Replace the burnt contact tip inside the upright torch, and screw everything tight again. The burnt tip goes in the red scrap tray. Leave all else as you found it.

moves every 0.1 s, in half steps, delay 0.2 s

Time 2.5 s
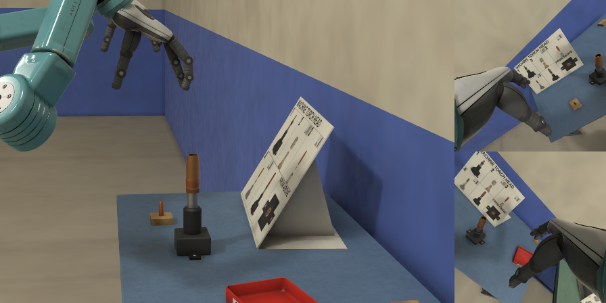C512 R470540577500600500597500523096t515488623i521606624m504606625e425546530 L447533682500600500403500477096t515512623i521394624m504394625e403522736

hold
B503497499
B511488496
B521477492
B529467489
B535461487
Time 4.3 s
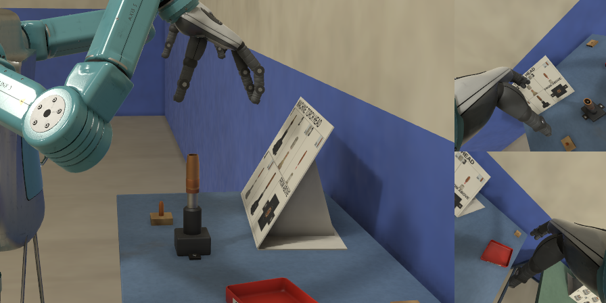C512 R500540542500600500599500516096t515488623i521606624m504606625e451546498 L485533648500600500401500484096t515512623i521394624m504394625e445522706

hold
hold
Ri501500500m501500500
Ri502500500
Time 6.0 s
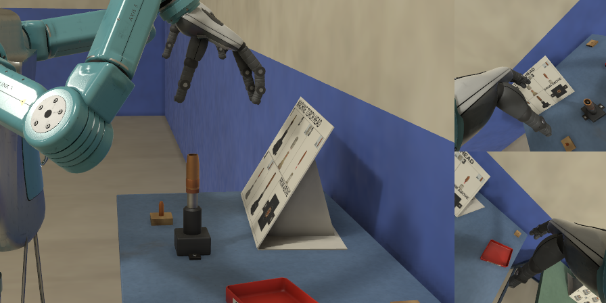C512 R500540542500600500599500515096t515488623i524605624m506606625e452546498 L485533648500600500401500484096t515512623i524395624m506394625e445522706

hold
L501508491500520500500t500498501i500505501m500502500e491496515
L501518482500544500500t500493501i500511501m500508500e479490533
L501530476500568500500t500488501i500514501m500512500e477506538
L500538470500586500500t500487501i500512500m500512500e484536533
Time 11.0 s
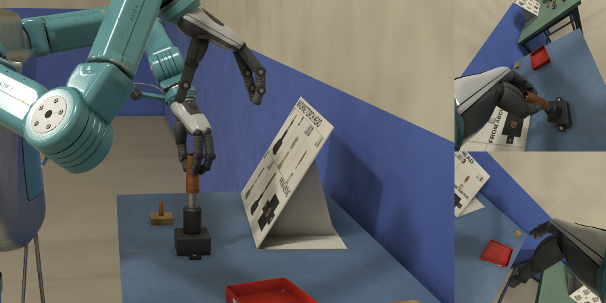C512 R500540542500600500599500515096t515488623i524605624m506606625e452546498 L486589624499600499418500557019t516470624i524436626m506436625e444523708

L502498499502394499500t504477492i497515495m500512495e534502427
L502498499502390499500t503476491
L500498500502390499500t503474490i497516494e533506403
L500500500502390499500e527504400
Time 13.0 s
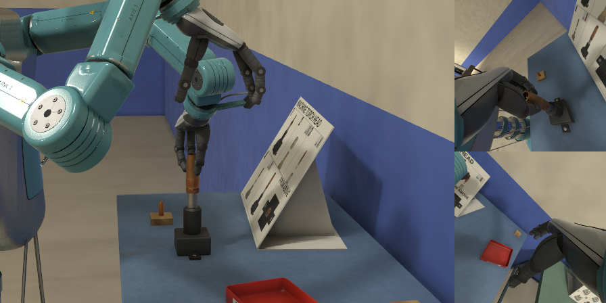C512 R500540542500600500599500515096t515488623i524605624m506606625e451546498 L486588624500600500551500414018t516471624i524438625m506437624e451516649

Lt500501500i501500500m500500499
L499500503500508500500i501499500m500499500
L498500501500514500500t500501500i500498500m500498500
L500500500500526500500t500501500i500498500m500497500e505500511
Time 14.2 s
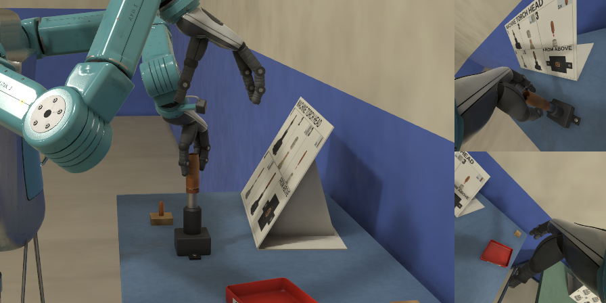C512 R500540542500600500599500516096t515488623i524605624m506606625e451546498 L486588625500600500444500417038t515480624i524427625m506427625e455521671

L500502500501604502500
L500502500500604500500e479490589
L500500500498606501500
L500500500498606501500
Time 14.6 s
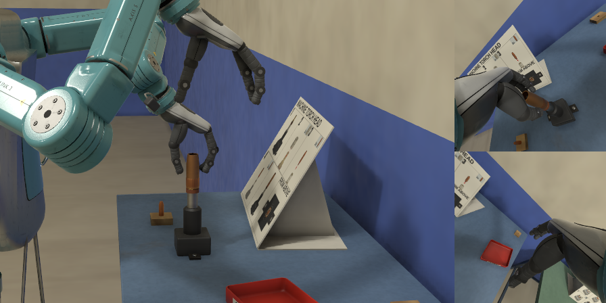C512 R500540542500600500599500516096t515488623i524605624m506606625e452546498 L486588624500600501402500480038t515480624i524427625m506427625e452519689

L500500500498606501500e467492575
L500500500501598502500
L501500502500584500500
L503502501498572501500
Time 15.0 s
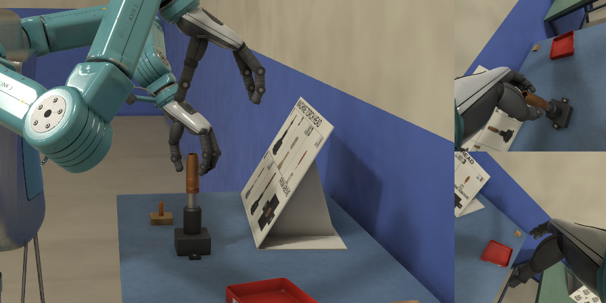C512 R500540542500600500599500516096t515488623i524605624m506606625e451546498 L486588624500600501420499560038t515480624i524427625m506427625e445517704

L505500502499568503500
L504498500498566501500e501530508
L504500498500566500500e505570511
L502502499500570500500e508596503
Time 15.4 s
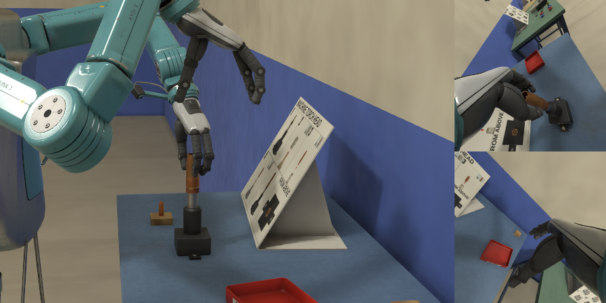C512 R500540542500600500599500515096t515488623i524605624m506606625e451546498 L486588624500600500453500588038t515480624i524427625m506427625e444519707

L500500500500582500500e515592479
L498500501500594500500
L500502500500602500500
L500502500500606500500
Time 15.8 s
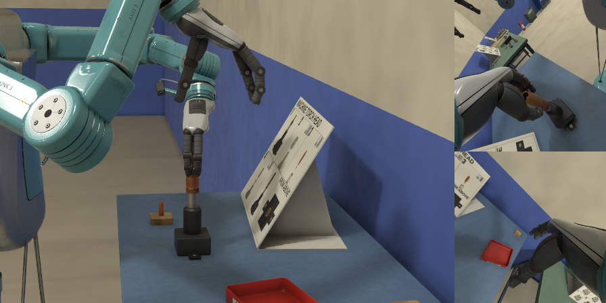C512 R500539542500600500599500515096t515488623i524605624m506606625e451546498 L486588624500600500510500599038t515480624i524427625m506427625e447536703

L500500500500608500500e532498397
L500500500502608499500
L502500499503608497500e520480378
L502502499503604497500
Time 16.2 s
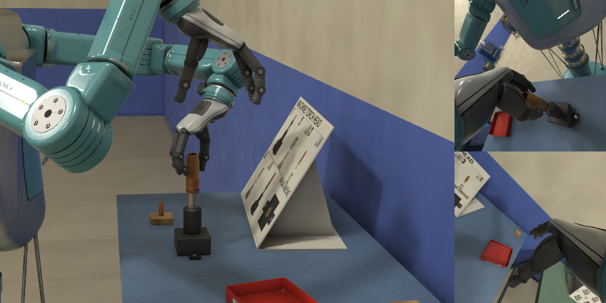C512 R500540542500600500599500515096t515488623i524605624m506606625e452546498 L486588624499600499583501555038t515480624i524427625m506427625e454538682

L502500499503590497500
L500500500504570498500
L501498502504540498500
hold
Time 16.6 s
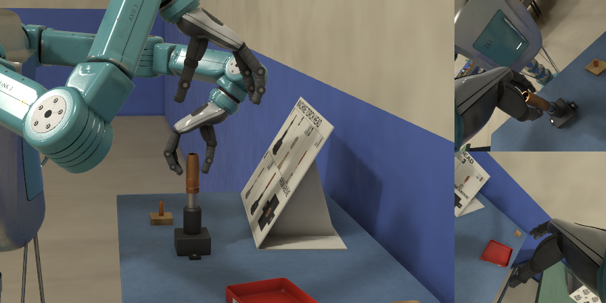C512 R500540542500600500599500515096t515488623i524605624m506606625e452546498 L486589624499600498600501503038t515480624i524427625m506427625e455536662

hold
hold
hold
hold
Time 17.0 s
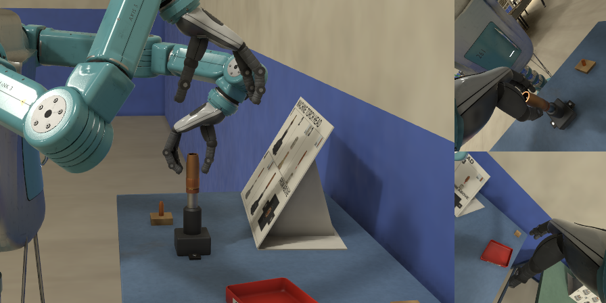C512 R500540542500600500599500516096t515488623i524605624m506606625e452546498 L486588624499600499600501497038t515480624i524427625m506427625e455536660

Lt500493500i500506500m500505500
L503500501t500489500i500511500m500510500
Lt501486497i499506499m500506498
L501500502t500499500i500501500m500501500
L500500500500502500500i500502500m500503500
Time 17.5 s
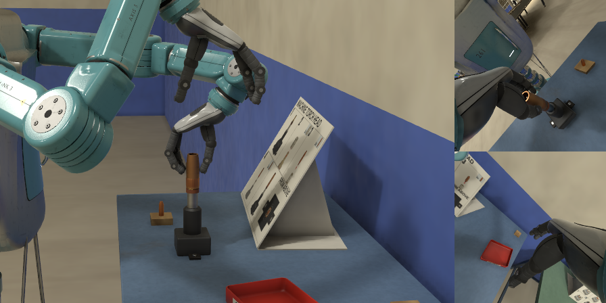C512 R500540542500600500599500515096t515488623i524605624m506606625e452546498 L486588624500600500600500497022t515472624i524435625m506435625e455536660

Lt501483495i499509498m500508498
L500500500t504464485i497519494m499518493
Lt506453474i496524490m499522488
Lt506459479i497521491m499519490
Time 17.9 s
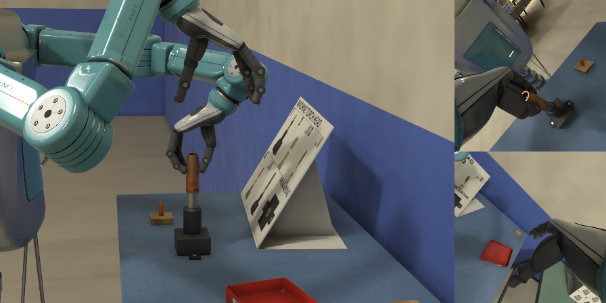C512 R500540542500600500599500515096t515488623i524605624m506606625e452546498 L486588625500600500600500496019t515471624i524437625m506437625e455536660

Lt505462482i498520492m500518491
L497500499500486500500t504466485i499518493m502516493
L497500499502460499500t503471488i498515495m502513495e502498540
L498500501499432498500t502476491i498512496m502510496
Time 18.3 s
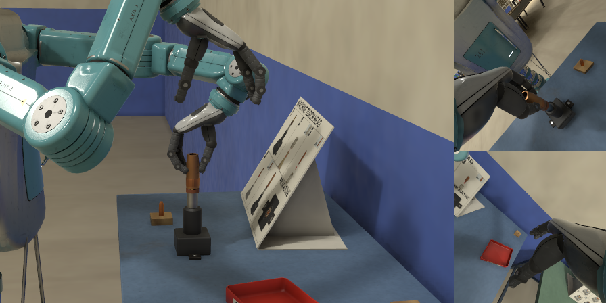C512 R500540542500600500599500515096t515488623i524605624m506606625e452546498 L486589625500600500600500504017t515470624i524437625m505437624e455536660

L498500501499408498500t501481494i499509497m500508497
L498500501500394500500t501485496i499507498m500506498e490508619
L498500501498390501500t501488497i499506499m500505498
L500500500498390501500t502488497e471500616
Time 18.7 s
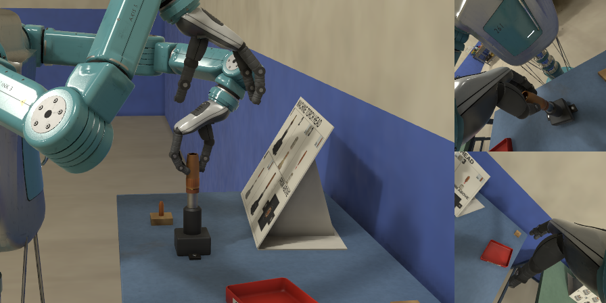C512 R500540542500600500599500516096t515488623i524605624m506606625e452546498 L486588625501600501576498565019t514471624i524437625m506436625e455537680

L500502500498390501500
L503502501498394501500i498506498m500506498e465480591
L501502502497402499500t502486496
L501502502497408499500i498507498m500507498e474444550
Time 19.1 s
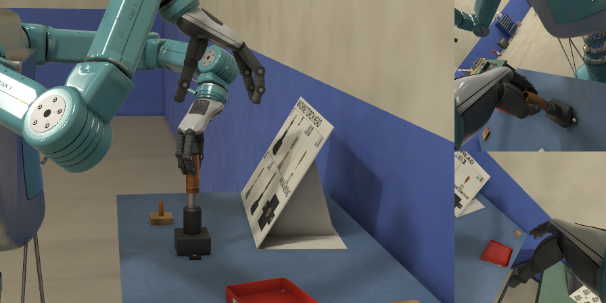C512 R500540542500600500599500516096t515488623i524605624m506606625e451546498 L486588624500600501517498599019t514471624i524437625m506436625e448535701

L501500502497418499500t502484495m500507497
L501500502498426501500t502483495i499509497m500508497
L500502500498430501500e494466502
L498502501500426500500e499506503
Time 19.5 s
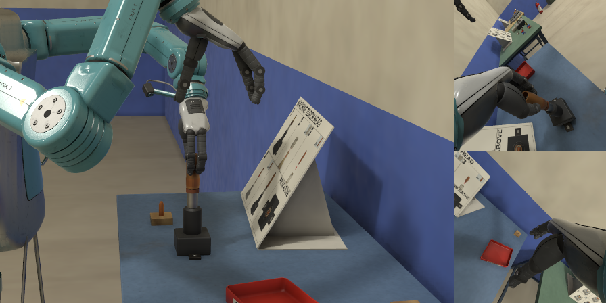C512 R500540542500600500599500515096t515488623i524605624m506606625e451546498 L486588624500600501457499590019t515470624i524437625m506436625e444523708

L498500501500420500500e506540498
L501500502500410500500
L501500502500400500500
L500500500499392498500
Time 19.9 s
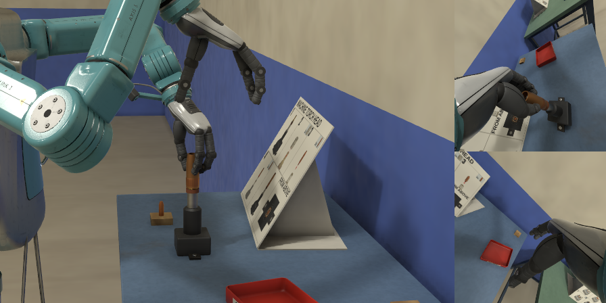C512 R500540542500600500599500515096t515488623i524605624m506606625e451546498 L486588624500600501414499552019t515470624i525437625m507436625e445527707

L500500500499390498500e535510420
L500500500500392500500e534498405
L500500500500392500500
L500500500502390499500t503483494e520494403
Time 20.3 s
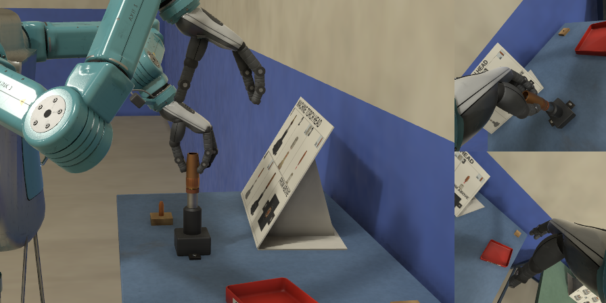C512 R500540542500600500599500515096t515488623i524605624m506606625e452546498 L486588624500600500403500476019t515470624i525437625m507436625e452529691

L501500502500390500500e511474404
L501498502500392500500
L501498502500392500500t503481494m499509496e503518425
L501500502500392500500t503480494i497510497e499506431
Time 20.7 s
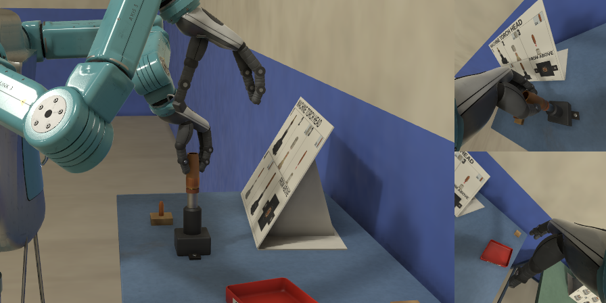C512 R500540542500600500599500515096t515488623i524605624m506606625e452546498 L486588624500600500451500413019t515471624i525437625m507437625e455527671

L499500503502394499500t503479493m499509496e495490437
L499498503502408499500e493482449
L498500501501438502500m500508497e489460455
L499500503500460500500e483436455
